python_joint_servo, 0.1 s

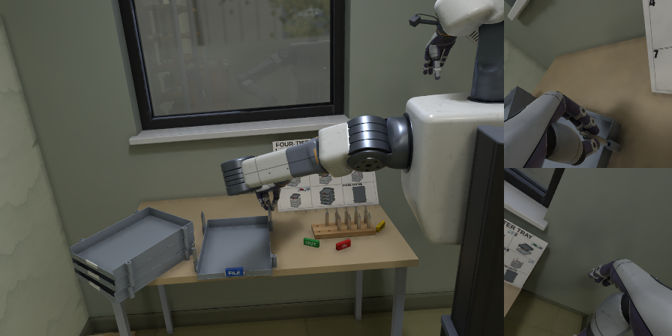R joints 95 12 -50 81 51 -112 50, 608 -47 553, 0 0 -100, 100 0 0, 96, tips 15 -12 123, 21 106 124, 4 106 125, -13 107 122, -28 104 102. L joints 40 65 -59 93 28 -74 94, 540 506 104, 3 5 -100, -52 -85 -5, 4, tips 16 -37 125, 24 -54 125, 7 -57 127, -10 -43 56, -22 -42 51. Torso joints 755. Base. Camera -737 332 761, 92 17 -36, 15 -99 -8
right.servo_j([1.661, 0.214, -0.878, 1.413, 0.896, -1.950, 0.869])
right.gripper.move(0.096)
right.move_thumb(0.015, -0.012, 0.123)
right.move_index(0.021, 0.106, 0.124)
right.move_middle(0.004, 0.106, 0.125)
right.move_ring(-0.013, 0.107, 0.122)
right.move_little(-0.028, 0.104, 0.102)
left.servo_j([0.693, 1.139, -1.028, 1.618, 0.491, -1.299, 1.647])
left.gripper.move(0.004)
left.move_thumb(0.016, -0.037, 0.125)
left.move_index(0.024, -0.054, 0.125)
left.move_middle(0.007, -0.057, 0.127)
left.move_ring(-0.010, -0.043, 0.056)
left.move_little(-0.022, -0.042, 0.051)
torso.move(0.755)
base.move(0.000, 0.000, 0.000)

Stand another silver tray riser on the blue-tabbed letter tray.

left.servo_j([0.707, 1.119, -1.035, 1.606, 0.482, -1.328, 1.629])
left.gripper.move(0.000)
left.move_thumb(0.015, -0.048, 0.121)
left.move_index(0.023, -0.052, 0.124)
left.move_middle(0.006, -0.049, 0.123)
left.move_little(-0.021, -0.041, 0.051)
